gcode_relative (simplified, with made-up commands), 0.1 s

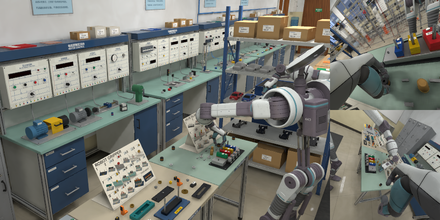R 598 -401 383, 0 0 -100, 17 99 0, 22, tips 24 29 133, 25 88 135, 9 54 92. L 675 55 23, 0 0 -100, 58 81 0, 19, tips 22 -38 153, 34 -77 155, 9 -76 154. Base. Camera -1105 1653 1169, 81 -49 -34, -52 -86 0

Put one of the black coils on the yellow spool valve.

T1 G91 G1 X0.0 Y0.0 Z0.0 A0.0 B0.0 C0.0 S21.9
T2 G91 G1 X0.0 Y0.0 Z0.0 A0.0 B0.0 C0.0 S2.7
T2 M100 (index) 0.0 1.1 -0.3
